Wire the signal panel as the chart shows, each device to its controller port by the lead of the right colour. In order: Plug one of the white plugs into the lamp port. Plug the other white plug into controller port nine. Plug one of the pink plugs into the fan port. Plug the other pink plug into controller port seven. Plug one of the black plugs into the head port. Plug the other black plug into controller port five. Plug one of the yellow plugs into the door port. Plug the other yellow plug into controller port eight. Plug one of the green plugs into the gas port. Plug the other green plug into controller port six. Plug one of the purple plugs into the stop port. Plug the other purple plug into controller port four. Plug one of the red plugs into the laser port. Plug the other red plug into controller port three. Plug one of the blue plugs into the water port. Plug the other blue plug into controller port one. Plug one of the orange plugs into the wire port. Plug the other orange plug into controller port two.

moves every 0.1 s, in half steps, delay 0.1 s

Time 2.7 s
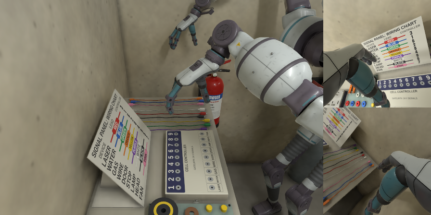C534 R530608575500600500406500467119t521486652i530630654m506630655e648492587 L522607416500600500594500534119t522514652i530370654m506370654e611584334

hold
Li499500500m500502500
Li497500500m500524498
Li495500500m500553482
Li494500499m502565454
Li495500499m503546449
Li497498499m502519465
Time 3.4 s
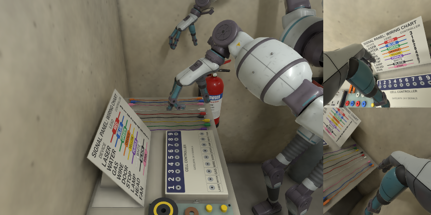C534 R529608575500600500406500467119t521486652i530630654m506630655e648492587 L522607416500600500594500534094t522514652i525372654m506426633e611584334

hold
Lm500502492
Lm500501494
Ri499500500m500498500
Ri497500500m500476498
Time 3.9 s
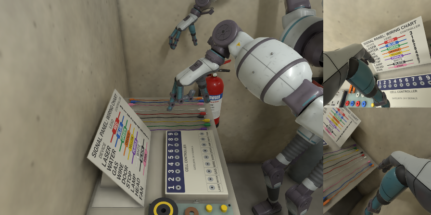C534 R529608576500600500406500467119t521486652i530630654m506630655e648492587 L522607416500600500594500534085t522514652i522370653m508446593e611584334

Ri494500500m501446482
Ri493500499m502435454
Rm502454449
Rm502481465
hold
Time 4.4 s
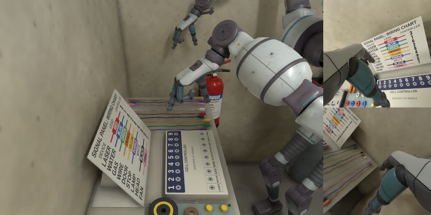C534 R529608576500600500406500467085t521486652i522626654m508557605e648492587 L522607416500600500594500534085t522514652i522370653m508446593e611584334

Rm500498492
Rm500500494
Rm500500496 B501502500
B503506500
B506512500
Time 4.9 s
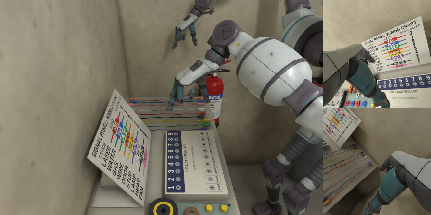C534 R529608575500600500406500467083t521486652i522626654m508554593e648492587 L522607416500600500594500534085t522514652i522370653m508446593e611584334

B509518500
B512523500
B515528500
B517532500
B518534500
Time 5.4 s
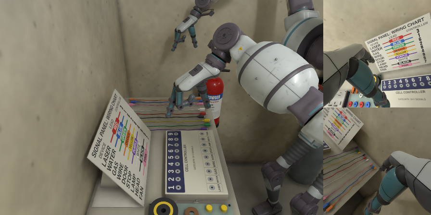C534 R528608565500600500406500467083t521486652i522626654m508554593e646492576 L520607406500600500594500534085t522514652i522370653m508446593e609584323

B519536500
B519537500
B519537500
B519536500
B518534500
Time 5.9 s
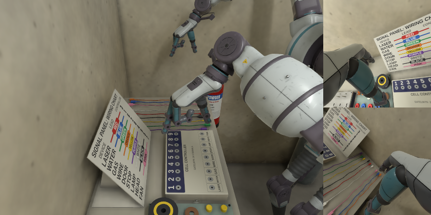C534 R525608544500600500406500467083t521486652i522626654m508554593e643492556 L517607385500600500594500534085t522514652i522370653m508446593e606584303

B516531500
B514527500
B511522500
B508517500
B505511500
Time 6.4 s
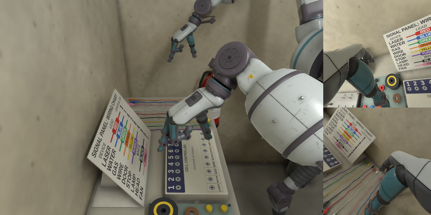C534 R522608526500600501406500467083t521486652i522626654m508554593e641492538 L515607367500600500594499534085t522514652i522370653m508446593e604584285

hold
hold
hold
R501496503 L500492504e498508503 B500500500
R501478498e504482500 L501476498499500502500e492528514
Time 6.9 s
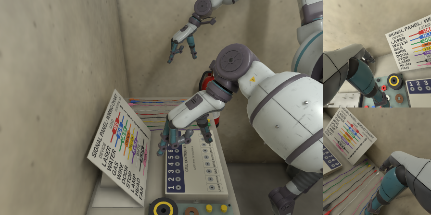C534 R522608524500600500406500467083t521486652i522626654m508554593e641492535 L515607365500600500594500534085t522514652i522370653m508446593e603585283

R502456497501500503500e507464500 L502454497e489534526
R503442499e508450498 L504442498499500502500e491526534
R503436502499500502500e506442494 L503434502499500502500e494512538
R502448504e499444495 L502446504e499508537
R499460502e493448496 L498458503e503502537
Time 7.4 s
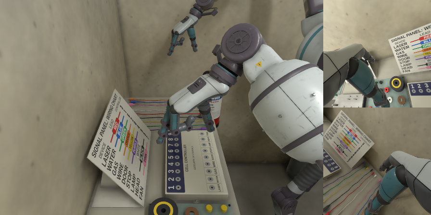C534 R523595524498600500406498467083t521486652i522626654m508554593e643479534 L515593364499600500594501533085t522514652i522370653m508446593e602590291

R497470498e485452498 L496474500e508508537
R495484497501500498500e478458501 L496494500499500497500e512520538
R497502498502500497500 L497512498e508536533
R498510499 L498516499501500498500e500530519
hold
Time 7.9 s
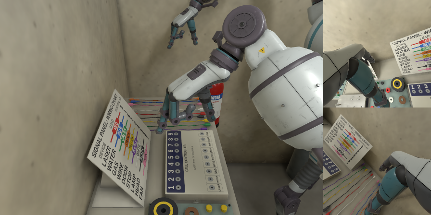C534 R522591524500600501406500467083t521486652i522626654m508554593e638471534 L515589364500600500594500533085t522514652i522370653m508446593e604595299

hold
hold
hold
R500500500
R496500500499498502500
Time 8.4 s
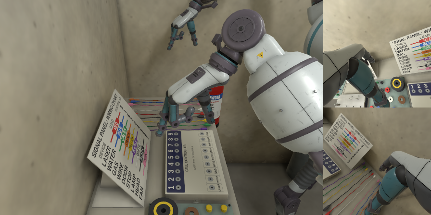C534 R522591523500600501406500467083t521486652i522626654m508554593e638471534 L515590364500600501594500533085t522514652i522370653m508446593e603595299

R492502498498498503500
R490500497499496506500
R489502496498496508500e501512517
R487502495498494511500e499514521
R483502494498492511500e501518526
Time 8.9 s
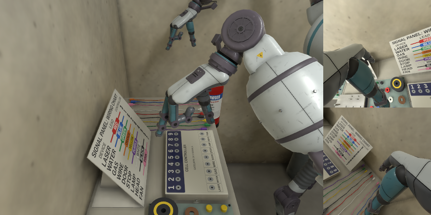C534 R520591523495600499407495464083t521486652i522626654m508554593e639474538 L515590364500600501594500533085t522514652i522370653m508446593e603595299

R479502492497492512500e503526534
R476506493498492515500e501530538
R475504492497492517500e503534541
R473502491499492518500
R471504490499492518500
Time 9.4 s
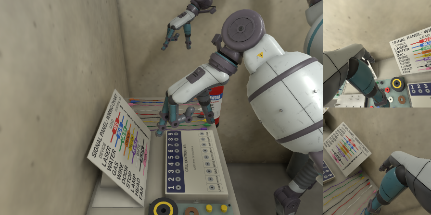C534 R514592521485599497411485458083t521486652i522625654m508554593e639480545 L515590364500600501594500533085t522514652i522370653m508446593e603595299

R467502489499492521500e501548549
R464504490499494521500e497550547
R465504488501494522500e496556549
R463504487501494522500e497564552
R463504487503494523500e497570552
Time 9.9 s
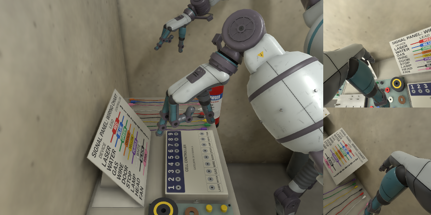C534 R504593517467594496418469452083t521486652i522625654m508554593e638495560 L515590364500600501594500533085t522514652i522370653m508446593e603595299

R463508487504496521500
R464508486504498521500
R463506485505498519500
R465510481506498517500e485586545
R466512479509498517500e483594544
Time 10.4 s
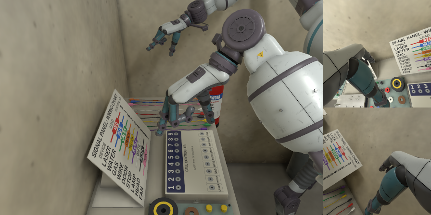C534 R494594514451587498426457448083t521486652i522625654m508554593e634514571 L515590365500600501594500533085t522514652i522370653m508446593e603595299

R467516478508498514500e480602542
R468516476509498512500e478596533
R470516473510498511500e475596527
R472518469511498509500e471598522
R474520466510496506500e467598515
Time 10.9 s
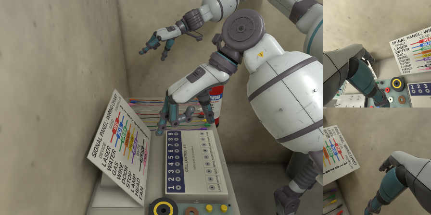C534 R486598509443582503432454443083t521486652i522625654m508554593e629533578 L515590365500600501594500533085t522514652i522370653m508446593e603595299

R476522462510494503500e464596509
R479528457512494500500e460602504
R478524454510494499500e458594496
R480526451511492497500e455590489 Le497498501
R483536446510490495500 L500510500
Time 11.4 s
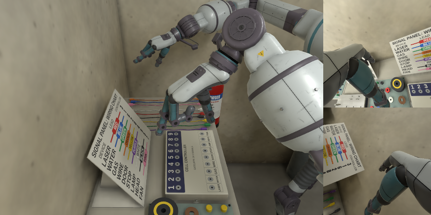C534 R479605497441581508436459435083t521486652i522625654m508554593e617564579 L515590365500600501594500533085t522514652i522370653m508446593e603597298

R478512443508490498500 L498482499499500502500
R489536437507488492500e448580474 L503508499
R487536432507486492500e445574467
R484522430509486493500e444564462
R487528425508484491500
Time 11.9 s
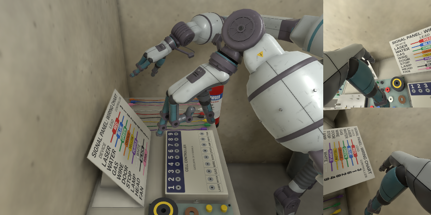C534 R475612481444583507442467426083t521486652i522625654m508554593e603583571 L515589365500600500594500533085t522514652i522370653m508446593e603594299

R490522419507482492500
R493516419507482492500 L500502500
R496512416507482492500
R496508416508480495500
R499506416508480495500
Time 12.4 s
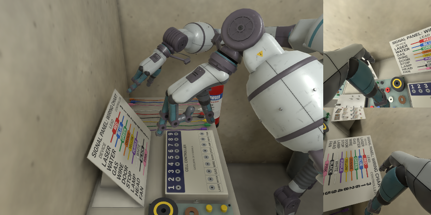C534 R473617462449586505451476416083t521486652i522625654m508554593e591594561 L515590364500600500594500533085t522514652i522370653m508446593e603595299

R501502417508480495500
R504498419507478497500
R507494422507478497500
R509494426507480497500
R509492431505482499500
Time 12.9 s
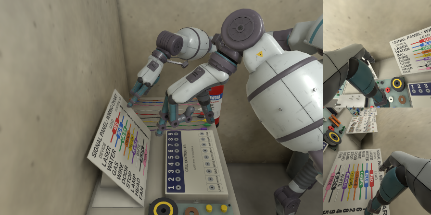C534 R474617439452588501469484406083t521486652i522625654m508554593e576602544 L515590364501600500594499533085t522514652i522370653m508446593e603595299

R510492433505482499500
R511490439505482499500
R511488446504484500500
R511490455504486500500
R509492461504488500500
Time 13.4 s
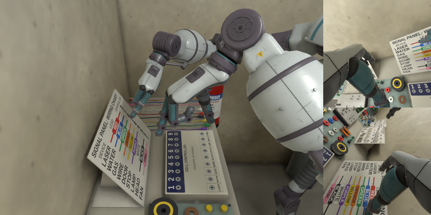C534 R477615423452588498484489402083t521486652i522625654m508554593e569604534 L515590364501600500594499533085t522514652i522370653m508446593e603595299

R508492467503490499500
R508494472502492501500
R505494480502494501500
R504498486
R501498494500498500500
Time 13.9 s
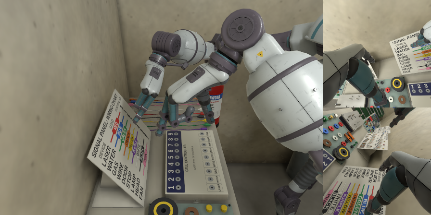C534 R479613416452588496492491401083t521486652i522625654m508554593e565604529 L515590364501600500594499533085t522514652i522370653m508446593e603595299

hold
hold
R500500500 B500499497
B501496485
B502492469
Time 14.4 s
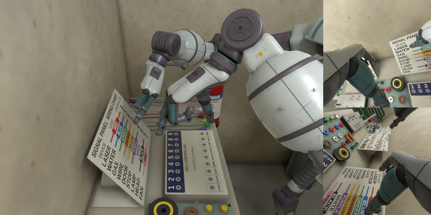C534 R479613416452588496492491401083t521486652i522625654m508554593e567604531 L514590365500600500594499533085t522514652i522370653m508446593e601595300

B502488452
B502484439
B502481432
B502480430
B502482434
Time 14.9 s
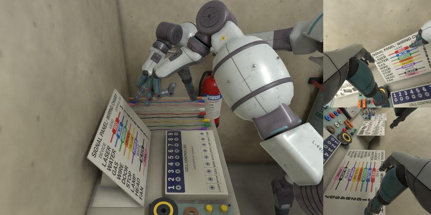C534 R478613464452588506472491404083t521486652i522625654m508554593e589604562 L503590408501600500599499514085t521514652i522370653m508446593e574595329

B502485443
B501489456
B501493472
hold
hold
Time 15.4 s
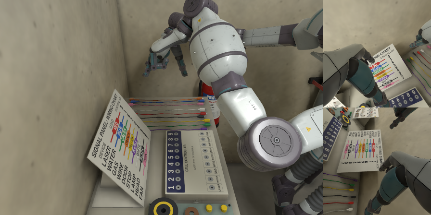C534 R486613503454588513458491410083t521486652i522625654m508554593e607604579 L501590444501600499600499498085t521514652i522370653m508446593e561594350

R499500495501500498500
R499500497
hold
hold
hold
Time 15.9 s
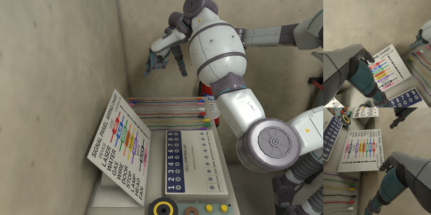C534 R486613502454588513458491410083t521486652i522625654m508554593e607604578 L501590442501600500600499498085t521514652i522370653m508446593e561595350

hold
hold
hold
hold
Re498514492
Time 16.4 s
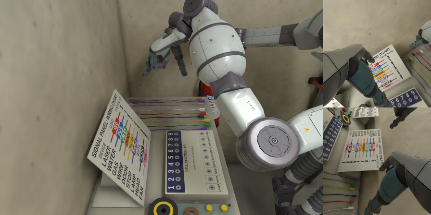C534 R486613503454588513457491410083t521486652i522625654m508554593e607604579 L501590443501600500600499498085t521514652i522370653m508446593e561595350

Re493536480
Re491550472
Re490554466
Re489552463
Re490540471
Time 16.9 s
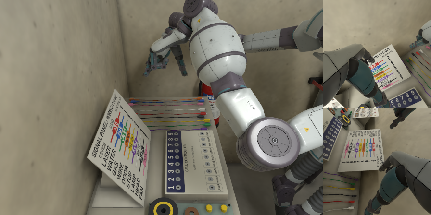C534 R486613503454588512458491410083t521486652i522625654m508554593e606613574 L501590443501600500600499498085t521514652i522370653m508446593e561595350

hold
hold
hold
hold
hold
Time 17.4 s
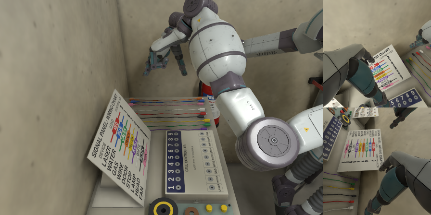C534 R486613503454588513457491410083t521486652i522625654m508554593e605618570 L501589443500600500600500498085t521514652i522370653m508446593e560595350

R494502499499498502500t500503501i500497501 L514500523505514499500t500498501i500503501e501486487
R489504496498494503500t500506501i500493500 L528502547512528500500t500494502i500506502e503488483
R487504495496492502500t500509501i500491500 L535502558514534499500t500491501i500509501e504506493
R486504496496492502500t500510500i500491499 L537506559515536498500t500489501i500510501e504526505
R485504498496492502500t500510500i500491500 L537506559516536496500t500490500i500509500
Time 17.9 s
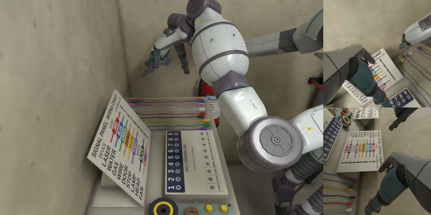C534 R484613502453588510461489409073t522493653i522617655m508554593e604618569 L506590451501600506598500482076t522508654i522377655m508446593e561594348

R485506498498492503500t500510500i500490500 L537506559516536493500t500490500i500509500
R484504495498492503500t500510500i500489495 L537510559516536493500t500490500i500510500
R484504495496492502500t500510499i501490489 L537510559516536493500t500490499i500511498
R484504495496492502500t500510495i502491485 L536512557514536492500t500491495i500510492
R485506493495490504500t501511487i502492486 L536514557514538492500t501490489i501510487
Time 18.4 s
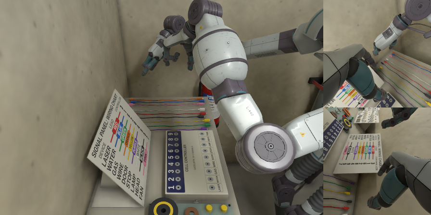C534 R480614501450587503468485406045t522511653i523598646m508554593e602620566 L517592468510598517586500449048t522489653i522397653m508446593e562603354

R483506494495490504500t502511482i502491492 L536516557513538489500t502490484i503509484
R483508494496492502500t502508486i502491497 L537518555513536489500t502493487i503508489
R483506494496492502500t501507493i501490500 L537518555512536488500t501494491i502508495
R483506494496490502500t500508498i500495500 L536522549510536487500t500492496i501509499
R481506496495490504500t500509499i500495500 L537530548510536487500t500490498i501510500
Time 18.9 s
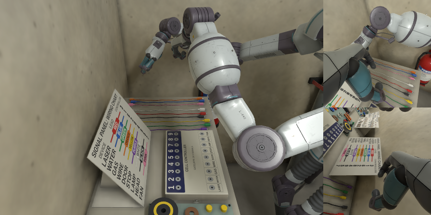C534 R476616499448585497476482405024t524525634i526584636m508554593e600621564 L526596481524595521567500426028t524476636i525410636m508446593e562609362

R481506496495490504500i501496500 L537542543510536487500i500506500
R483508494496490502500t500507500 L537566536507536488500t500495499i500505499
R483504494496490502500t500499500i500497499 L537582532506536490500t500495500
R484504495496492502500t501504498i501492497m500500497 L536598526503534490500t500503499i500503499
R486506496496492502500t500499500i500501500m500500501 L533604522503532490500t500497498i501508497m500500497
